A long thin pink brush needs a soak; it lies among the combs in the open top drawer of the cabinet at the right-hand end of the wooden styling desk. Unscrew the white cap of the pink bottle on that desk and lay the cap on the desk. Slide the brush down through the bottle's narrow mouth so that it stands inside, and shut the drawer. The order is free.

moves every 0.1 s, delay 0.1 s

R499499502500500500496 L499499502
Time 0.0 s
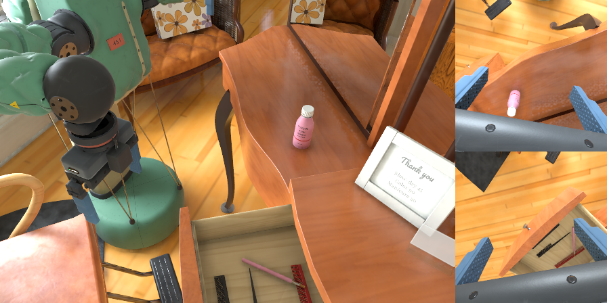C545 R449623349500600500543500590110e328578388 L494607506499600500541500591110e547607606

R498502505500501499500 L500501502500499501500e501504503
R497507509499503497493 L501503503501496503500e501502508
R494515516498506493500 L503508505502492506500e501500515
R492524524498509490497 L504512506502489509500e500498520
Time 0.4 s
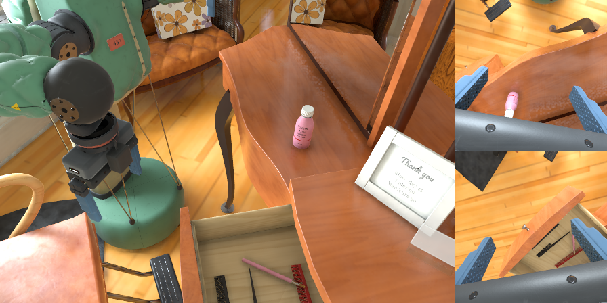C545 R449627353504600499547499588103e323583387 L495609506494600502536500593110e546606609

R491526527498509489500 L504514506503489510500e500497523
R492523524498508490500 L504512505502490509500e499496521
R492521521499508491500 L504510504502491508500e499496519
R491519519499507493496 L504509504502492507500e499498515
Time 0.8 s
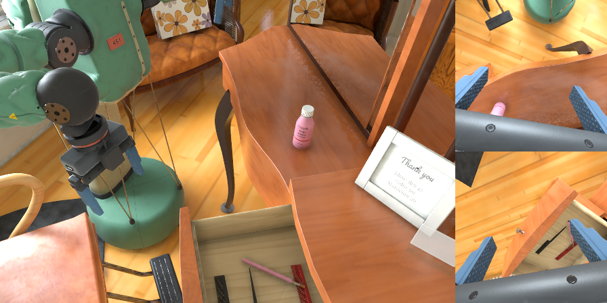C545 R446638363519598495557493582100e312605384 L497615508480598504521500598110e546602619

R491514515499505495500 L504507503501494505500e500501511
R492509510500503497500 L502503503500496503500
R492532509502502502500e514562487 L500502503500497502500
R494506509499502497500e519572487 L500503503501497502500e502508499
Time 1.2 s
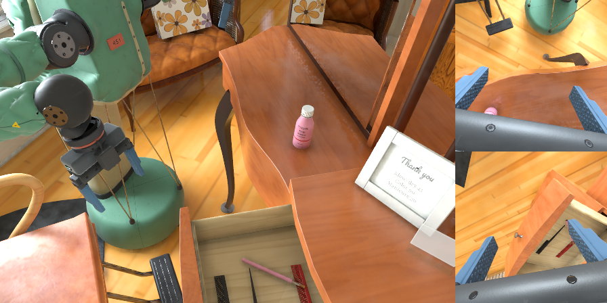C545 R445645368523597493561491579096e312629380 L498617509475597503514500599110e545602623

R495497507499502495500e519567492 L501504501501498502500
R494501508499502496500e512537498 L501503502501498503500
R497506509499502498500e503512500 L500501504500497502500
R496505510499503498500e499506501 L500501504500497502500
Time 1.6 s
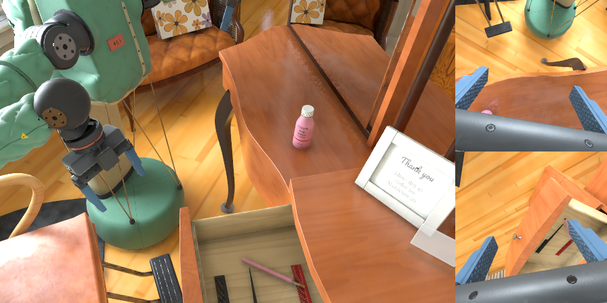C545 R444646369529595491563488577096e319656378 L499619508471596504510499599110e546603624

R496505509499502497500e502508501 L499502504500497502500
R497506508499502497500 L500504502501497503500
R497511510499503496497 L502505501501496504500
R494519517499507492507 L504508502502492507500
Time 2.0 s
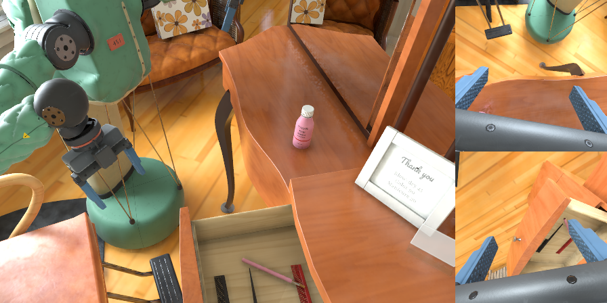C545 R443649373533594488566486574096e320667380 L500621509467594503505499600110e546606625

R491528524498509489504 L505511505503489509500
R489531528497511488500 L507513506503487511500
R490532531498512487505 L508515506503486512500e503522514
R499527532499513489500e488528519 L508516506503486513500e503521516
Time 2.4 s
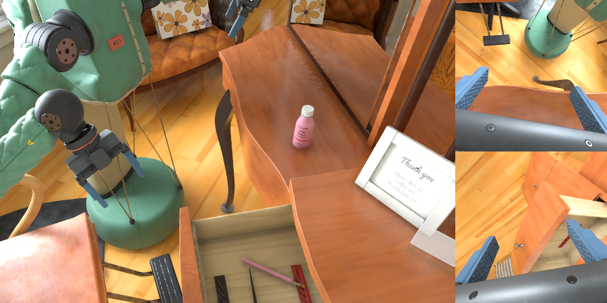C545 R440663384547586479573476564093e319697392 L503627511452588500488493599110e547613631

R510520532500513493490e488494502 L508516505504485512500
R520510528502511497500e501472485 L507514504503487511500
R525503522503508500503 L506510503502490509500
R527499518504507501500 L505510502502491508500
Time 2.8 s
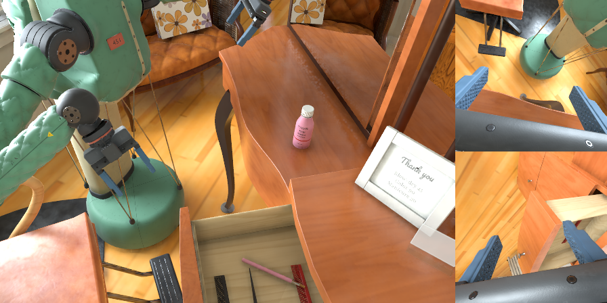C545 R447669396548584473581470550083e318691389 L507633512439579493471485595110e547619639

R523498515504506501500e518451474 L504508502502492506500
R517498512503505501500e513452478 L502506502502494505500
R513497510502504501505e515462483 L501505502501495504500
R512498509503504501500e521475487 L501505502501495504500
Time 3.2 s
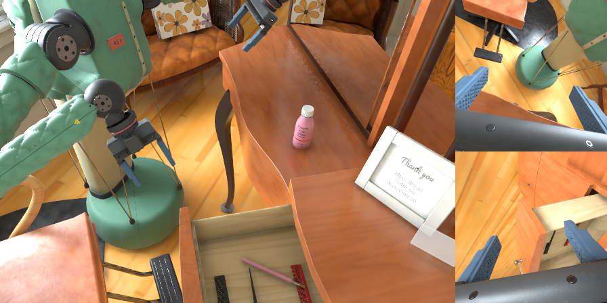C545 R456668401544586472586470542088e323673381 L509637513434574489463480591110e547623642

R513498509503504501497e527488489 L502505502501495504500
R513499509502504501495e535508493 L502505501501495504500
R517498512503505501500 L503506501501493505500
R522498515504506501500 L504508502501492506500
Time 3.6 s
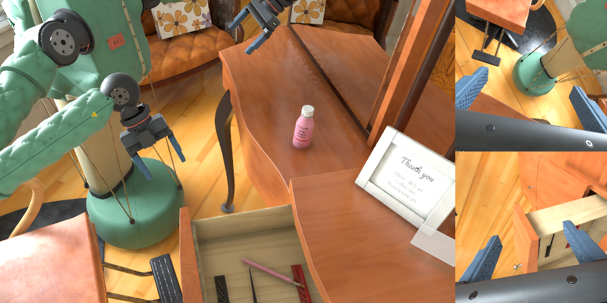C545 R463668406540587473589470535083e335672377 L510639514430570485457476587110e546626646

R526497517504506502500 L505509502502492507500
R528497518503507502500 L507510501501491507500
R532497522504509502500 L510513499498489505500
R536497525505510502497e575515506 L513515497496487504500
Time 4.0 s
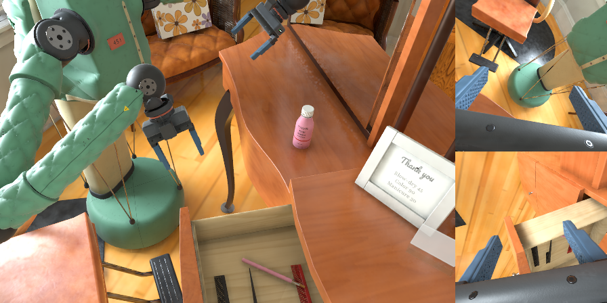C545 R476667414534590474593471523083e363684378 L514645514427563475448471580110e545631652

R537497527505510503507e565493501 L517518495495486502500
R536497526505510503500e555477498 L521520492493485500500
R537498526506511502500e550473499 L523521491492484499500
R540499528507512502497e555476504 L525524491491483499500
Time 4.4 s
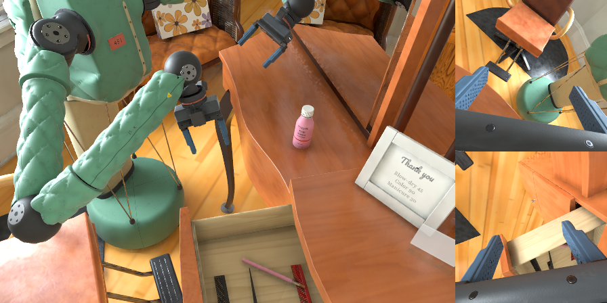C545 R493667426526593476597475506080e388676378 L523653511433558454432477570110e542638661

R541499529507512503507e557478508 L527524491490483499500
R543499530507512503505e559479512 L529524491490482498500
R544498530506512503500e556475513 L528523491491482498500
R545498530507512502500e553468514 L527523491491482499500
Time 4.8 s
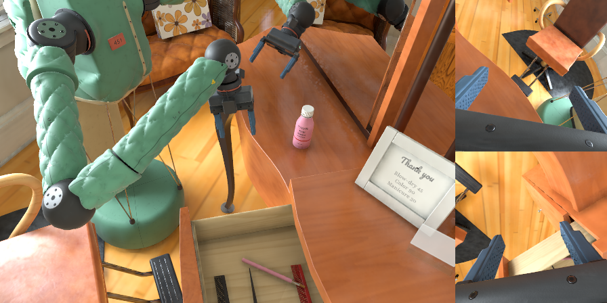C545 R512666439517597480597480486075e410666381 L536664508449552431416487553110e539645669

R544496530507512502500e547462513 L527522491490482499500
R543495530507512503497e547459516 L528522492490482498500
R544494531507512503500e545456518 L528521493490482498500
R544495531507512502500e545454522 L528522493490482499495
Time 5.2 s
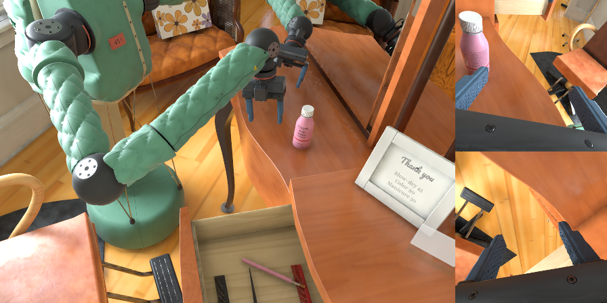C545 R531665452509599487594487467072e429647387 L548673505469541414405494532110e535652675

R545495531507512502500e544454525 L528523492490482499500e498517499
R544495529507512502500e545469530 L527523491491482499490e499517496
R543495527507512502500e546487533 L522520485491484499500e502518489
R541499526506511502503e546501536 L515521477491486499500
